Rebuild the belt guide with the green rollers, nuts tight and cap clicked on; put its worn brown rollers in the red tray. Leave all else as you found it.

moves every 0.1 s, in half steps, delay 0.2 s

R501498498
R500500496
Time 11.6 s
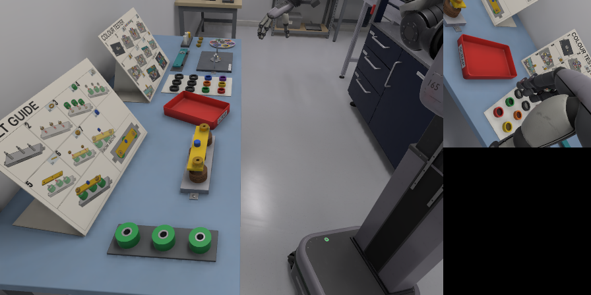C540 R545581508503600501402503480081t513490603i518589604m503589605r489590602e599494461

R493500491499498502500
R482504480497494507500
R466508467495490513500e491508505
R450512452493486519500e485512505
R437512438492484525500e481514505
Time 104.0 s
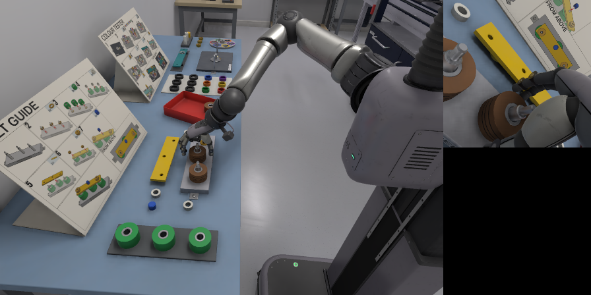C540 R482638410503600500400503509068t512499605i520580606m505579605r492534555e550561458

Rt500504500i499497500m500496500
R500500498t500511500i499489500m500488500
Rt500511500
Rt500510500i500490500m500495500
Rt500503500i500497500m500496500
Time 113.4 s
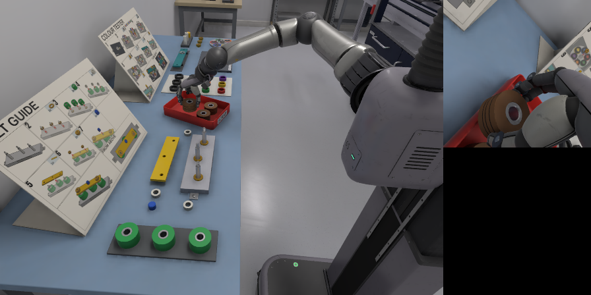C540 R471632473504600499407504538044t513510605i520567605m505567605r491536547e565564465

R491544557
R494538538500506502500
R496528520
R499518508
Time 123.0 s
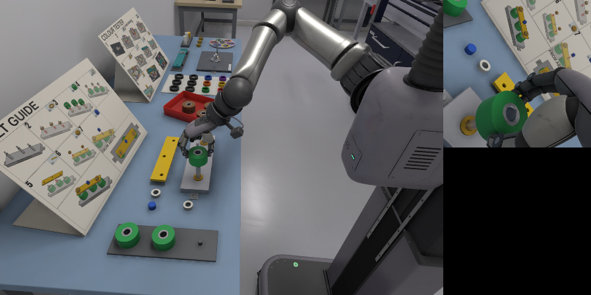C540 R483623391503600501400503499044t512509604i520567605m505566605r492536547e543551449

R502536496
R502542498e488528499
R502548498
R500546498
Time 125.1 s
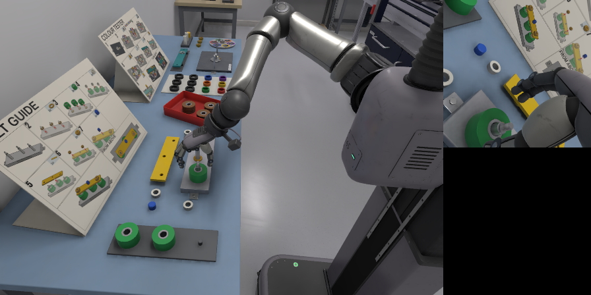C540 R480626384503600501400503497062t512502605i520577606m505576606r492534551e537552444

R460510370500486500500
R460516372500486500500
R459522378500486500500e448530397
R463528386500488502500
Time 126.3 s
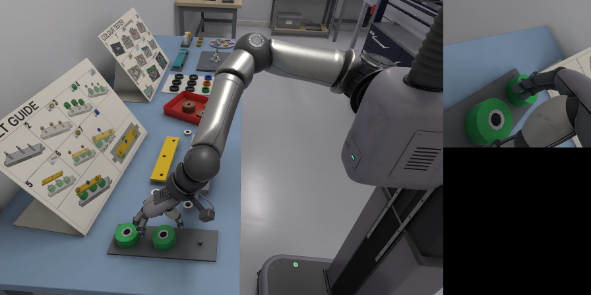C540 R465636341503600502402503482069t512498605i520580606m505580606r492534555e518561406

hold
hold
R502498500
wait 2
R504518500
R504536502
R504544502
R502534500t500504500i500497500m500496500
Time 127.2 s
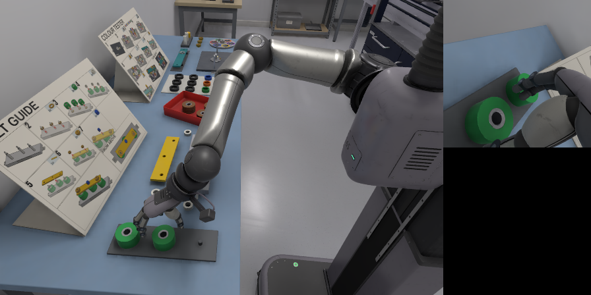C540 R465638341503600502402503482069t512498605i520580606m505580606r492534555e517563406

R500520500t500512500i500490500m500489500
R502510498i500490500m500489500
Rt500511500i500490500m500490500
Rt500503500i500496500
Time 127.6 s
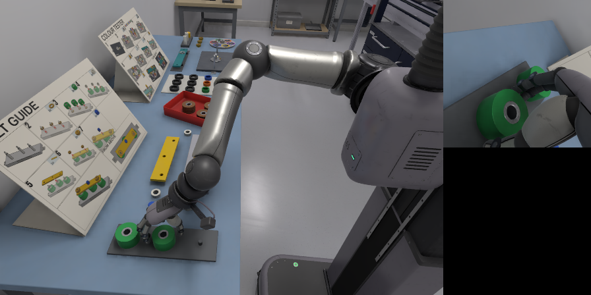C540 R465643341503600502402503482051t512507605i520572606m505571606r492534555e517565405

R502498498t500499500i500500499m500499500
Rt501508499i500497499m500496498r500500499
R500490498t501517498i500493499m500493498r500500497
R500480498t502522496i499490499m500490497
R500462500
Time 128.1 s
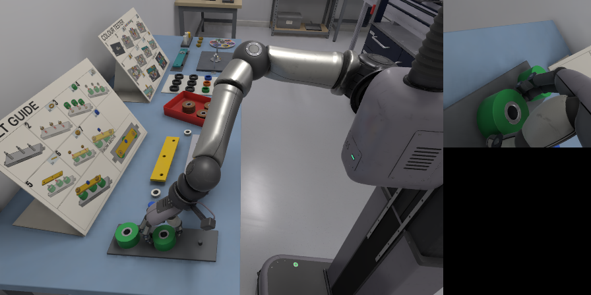C540 R466643341503600502402503482046t512509605i520569605m505567605r492534555e517565405

R504448504t501522496i499488499m500488498r500500498
R508438525500502500500r500500498e511466537
R513434549500506500500r500500498
R519440576500508500500m500488497r500500498
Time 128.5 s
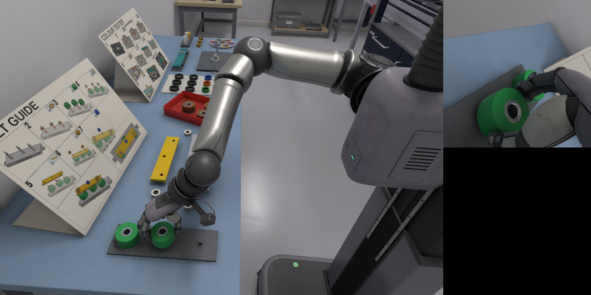C540 R465637341503600502402503482044t513511604i520568605m505567605r492534552e518560408

R523450595500512500500
R526462607500512500500t502520497i499489499m500489498r500501498
R527468615500514498500t502519497i499490499m500490498
R527472617500514498500t502518497r500501498e553482597
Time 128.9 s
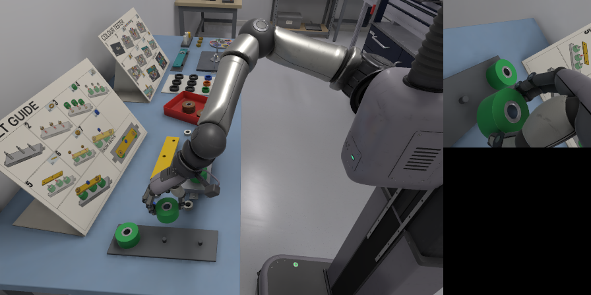C540 R469627355502600501401502487044t512511604i520568605m505567605r492534549e523553422

R527476619500514498500i499491499m500491498e561490598
R527480619500514500500t501517497r500501499e567496595
R529484621500514500500e574500589
R529488617502514500500t501518497e576504584
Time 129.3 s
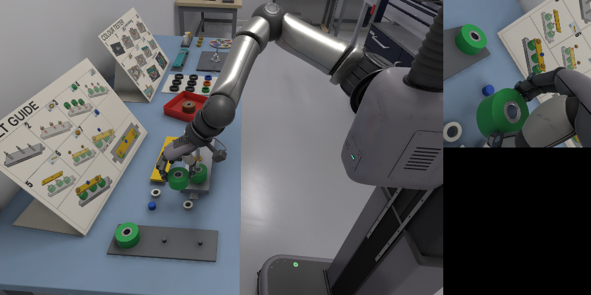C540 R473623376503600500400503495044t513511605i520568605m506567606r492535547e533551439

R527490613502514498500t501520497i499490499e577510576
R524494603502512498500t502521496m500490497
R520500590500510500500i498489499
R515504570500508500500
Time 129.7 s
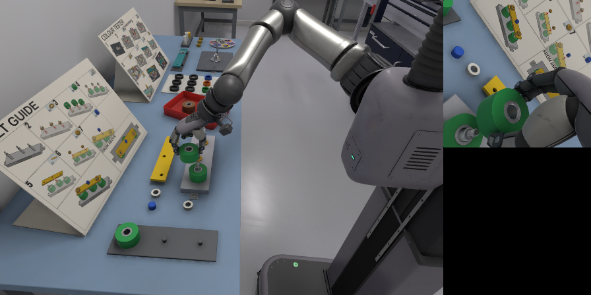C540 R478621397503600500400503504044t512511604i520568605m506567606r492536547e547552453

R512508547500506500500
R505504527
R503502510
hold
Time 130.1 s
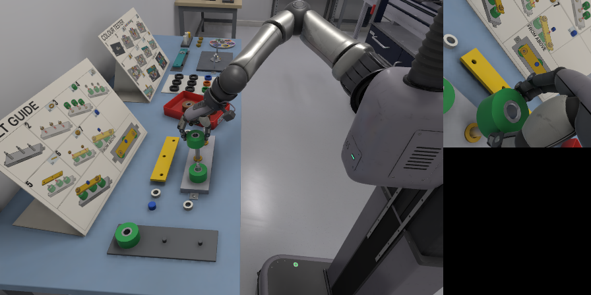C540 R481622409503600500400503508044t513511604i520568606m506566605r492536547e554555459

hold
Rt501520497i499490499
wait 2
R500498496t501519497
Ri499491499m500491498
hold
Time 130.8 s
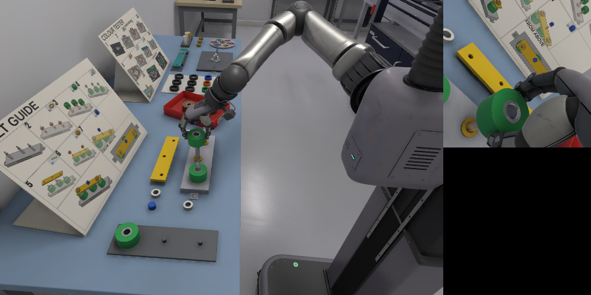C540 R481622410503600500400503509044t513510604i520568606m506566605r492536547e555555459

hold
R502500500i499490499
R502506504
R502514504
R502522502
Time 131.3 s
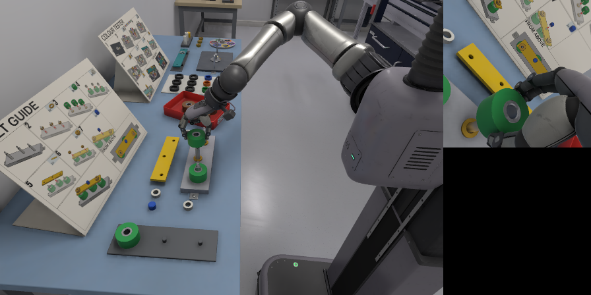C540 R481622410503600500400503509044t513510604i520568606m506566605r492536547e555555459

R502530498
R500536496
R500544498
R500548500
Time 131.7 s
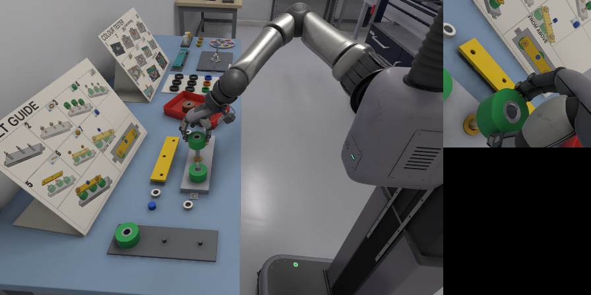C540 R481627411503600500400503509044t513510604i520568606m506566605r492536547e554557459

R500546498
R500540498
R500530498
R500520498
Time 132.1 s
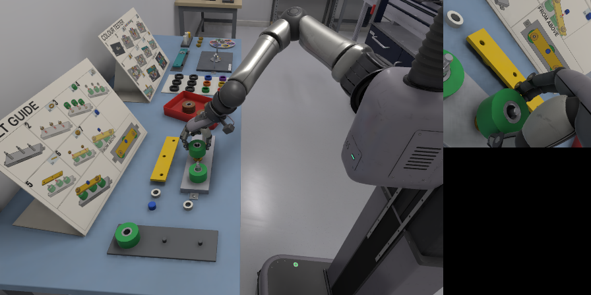C540 R481635411503600500400503509044t512510604i520568606m506566605r492536547e551560458

hold
R500502498
Rt502518497i499492499
hold
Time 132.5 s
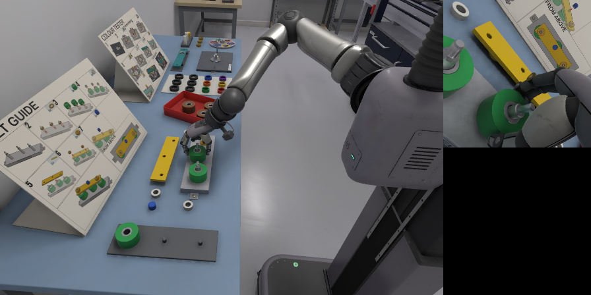C540 R481639411503600500400503509044t512510604i520567606m506566605r492536547e550561458

hold
Rt501509499i499496499m500496499
Rt500501500i500500501m500500501
Rt500499500i500502500m500502500
R500494498t500498500i500503500m500503500
R500478498t500497500i500504500m500504500e506498503
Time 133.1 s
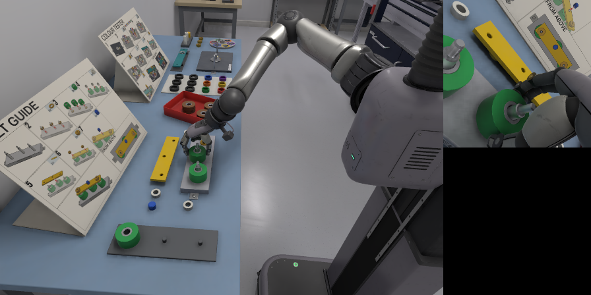C540 R481639411503600500400503509047t512508604i520569606m506567606r492536547e550561458

R500456496t501493500i500507500m500508500r500499502e514488505
R497432490t501493500i500507500m500508500r500499504e514478503
R490420479500498500500r500499504
R475432449502494500500t500498500r500499505
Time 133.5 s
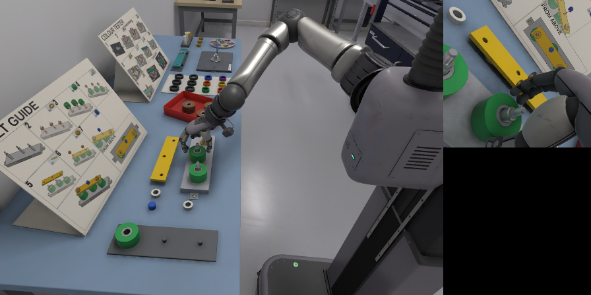C540 R481633411503600500400503509060t512502604i520575606m506575606r492535549e552559458

R460454418502492500500t500498500i500503500m500503500r500499504
R450476397500490500500r500499504
R446490390500490500500
R446500390500488500500e421496418
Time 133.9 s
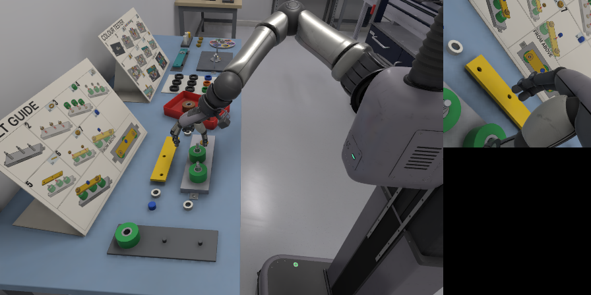C540 R475623399503600501400503505067t512499604i520579606m506579606r492534554e544552451

R446504390500488500500e426506415
R446508390500488500500e432514413
R446510392500490502500
R444516392500490502500
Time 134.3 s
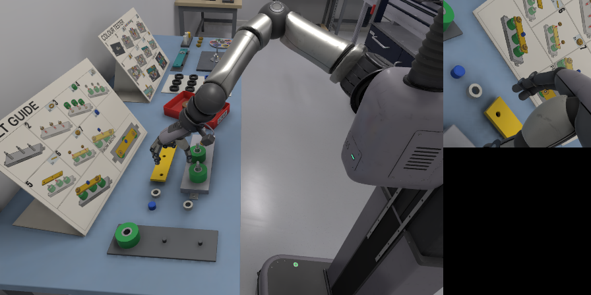C540 R465624380504600501400504498068t512499604i520580606m506579606r492534555e530552436

R444518392498490502500
R444520390498488502500
R446522392500488502500
R448528397500490502500
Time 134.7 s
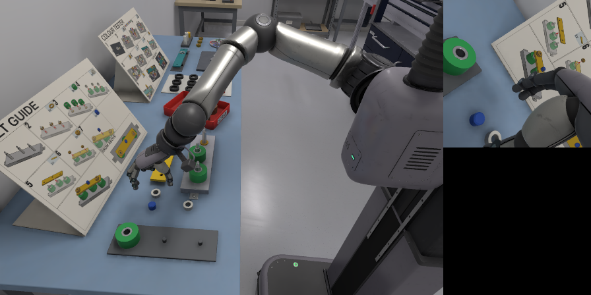C540 R455627361503600501400503492068t512499604i520580606m506579606r492534555e521556419

R453530407500492502500
R463532428500494502500
R474530451500494502500
R486520477
